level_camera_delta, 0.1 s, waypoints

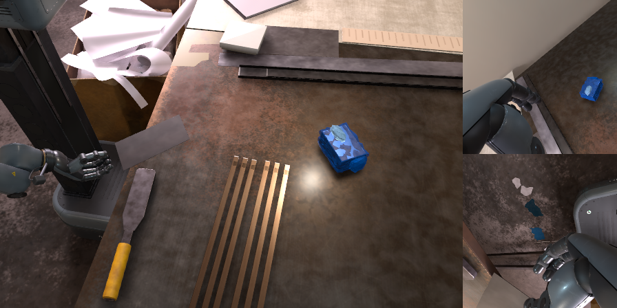R -370 869 626, 90 0 44, 0 100 1, 36, tips 17 21 123, 26 73 125, 6 73 124, -15 73 121. L 10 365 880, 0 100 0, -99 0 17, 96, tips 17 13 122, 29 -106 123, 6 -107 125, -18 -107 121. Camera 868, 0 80 60, 100 1 0

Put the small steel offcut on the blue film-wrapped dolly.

R500500501500500500499t500500500i500500501m500500500r500500500 L500500500
